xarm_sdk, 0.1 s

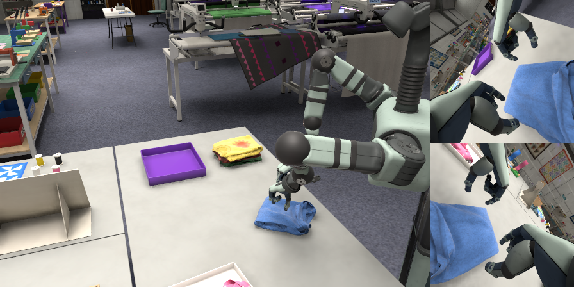R 409 -63 108, 0 0 -100, 85 52 0, 28, tips 12 12 104, 12 67 105, 5 37 63, -8 34 55. L 405 74 106, 0 0 -100, -88 48 0, 27, tips 13 -12 104, 13 -67 106, 6 -36 62, -8 -34 56. Base. Camera 214 1183 893, 33 -84 -44, -94 -35 -3
right.set_servo_cartesian([409.3, -62.8, 107.7, -179.8, 0.2, 121.5])
right.set_gripper_position(291)
right.move_thumb(12.4, 11.7, 104.4)
right.move_index(12.4, 67.0, 105.4)
right.move_middle(4.7, 36.7, 62.5)
right.move_ring(-8.1, 33.8, 55.3)
left.set_servo_cartesian([404.6, 73.6, 105.8, 179.9, -0.1, -118.8])
left.set_gripper_position(284)
left.move_thumb(12.5, -12.0, 104.3)
left.move_index(12.7, -66.9, 105.6)
left.move_middle(5.6, -36.3, 61.8)
left.move_ring(-8.4, -33.7, 55.6)
base.move(0.0, 0.0, 0.0)

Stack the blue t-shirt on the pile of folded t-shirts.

right.set_servo_cartesian([432.1, -60.7, 108.1, -180.2, 0.1, 119.0])
right.set_gripper_position(305)
right.move_thumb(12.4, 10.7, 104.4)
right.move_index(12.1, 67.5, 105.3)
right.move_middle(4.7, 36.7, 62.6)
right.move_ring(-8.1, 33.8, 55.4)
left.set_servo_cartesian([428.4, 72.8, 106.1, 179.9, -0.1, -116.9])
left.set_gripper_position(300)
left.move_thumb(12.5, -10.5, 104.3)
left.move_index(12.8, -67.4, 105.6)
left.move_middle(5.6, -36.3, 61.9)
left.move_ring(-8.4, -33.5, 55.9)
base.move(0.0, 0.3, 0.0)
